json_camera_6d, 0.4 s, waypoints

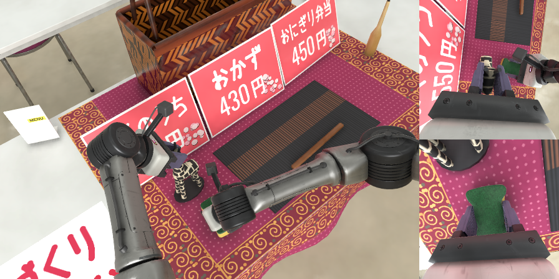R 25 184 839, -13 28 95, 86 -45 25, 50. L -79 38 768, 58 13 80, 59 62 -53, 22. Camera 1509, -8 -60 -80
{"right": {"position": [0.025, 0.184, 0.839], "rotation": [-0.495, -0.850, 0.180, 0.859, -0.449, 0.246], "gripper": 0.050}, "left": {"position": [-0.079, 0.038, 0.768], "rotation": [0.565, -0.776, -0.281, 0.586, 0.617, -0.525], "gripper": 0.022}}

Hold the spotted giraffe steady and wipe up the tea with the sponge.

{"right": {"position": [0.057, 0.175, 0.843], "rotation": [-0.495, -0.851, 0.176, 0.858, -0.447, 0.252], "gripper": 0.049}, "left": {"position": [-0.078, 0.038, 0.768], "rotation": [0.565, -0.776, -0.280, 0.587, 0.617, -0.525], "gripper": 0.021}}
